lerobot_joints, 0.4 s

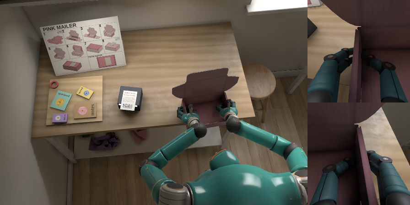R joints 38 27 -49 104 -7 -81 149, 533 -116 826, 78 -10 -62, -2 -99 13, 3, tips 0 -11 142, 12 10 146, -12 9 145. L joints 36 24 -48 107 -11 -88 149, 516 114 835, 76 17 -62, 9 -98 -15, 5, tips 0 12 143, 12 -11 145, -12 -9 145. Torso joints 487. Base. Camera -128 297 2286, 44 -2 -90, -9 -100 -3
{"right_j1.pos": 37.7, "right_j2.pos": 27.4, "right_j3.pos": -49.3, "right_j4.pos": 104.4, "right_j5.pos": -6.5, "right_j6.pos": -81.0, "right_j7.pos": 149.4, "right_grip.pos": 2, "right_thumb_x.pos": 0.0, "right_thumb_y.pos": -10.6, "right_thumb_z.pos": 141.9, "right_index_x.pos": 11.5, "right_index_y.pos": 9.6, "right_index_z.pos": 145.8, "right_middle_x.pos": -11.5, "right_middle_y.pos": 8.6, "right_middle_z.pos": 145.1, "left_j1.pos": 36.0, "left_j2.pos": 23.5, "left_j3.pos": -47.6, "left_j4.pos": 106.6, "left_j5.pos": -10.7, "left_j6.pos": -88.3, "left_j7.pos": 148.6, "left_grip.pos": 4, "left_thumb_x.pos": 0.0, "left_thumb_y.pos": 12.2, "left_thumb_z.pos": 142.7, "left_index_x.pos": 11.5, "left_index_y.pos": -10.9, "left_index_z.pos": 145.0, "left_middle_x.pos": -11.5, "left_middle_y.pos": -8.8, "left_middle_z.pos": 144.5, "t1.pos": 487.4, "forward.pos": 0.0, "left.pos": 0.0, "turn_left.pos": 0.0}

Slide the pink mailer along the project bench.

{"right_j1.pos": 37.5, "right_j2.pos": 27.5, "right_j3.pos": -49.6, "right_j4.pos": 103.6, "right_j5.pos": -6.6, "right_j6.pos": -80.3, "right_j7.pos": 149.7, "right_grip.pos": 0, "right_thumb_x.pos": 0.0, "right_thumb_y.pos": 12.8, "right_thumb_z.pos": 128.4, "right_index_x.pos": 11.5, "right_index_y.pos": -13.7, "right_index_z.pos": 133.7, "right_middle_x.pos": -11.5, "right_middle_y.pos": -13.6, "right_middle_z.pos": 133.2, "left_j1.pos": 36.3, "left_j2.pos": 23.8, "left_j3.pos": -48.6, "left_j4.pos": 104.5, "left_j5.pos": -10.6, "left_j6.pos": -86.5, "left_j7.pos": 149.8, "left_grip.pos": 0, "left_thumb_x.pos": 0.0, "left_thumb_y.pos": 9.4, "left_thumb_z.pos": 141.5, "left_index_x.pos": 11.5, "left_index_y.pos": -6.2, "left_index_z.pos": 143.7, "left_middle_x.pos": -11.5, "left_middle_y.pos": -5.9, "left_middle_z.pos": 143.5, "t1.pos": 485.3, "forward.pos": 0.0, "left.pos": 0.0, "turn_left.pos": 0.0}
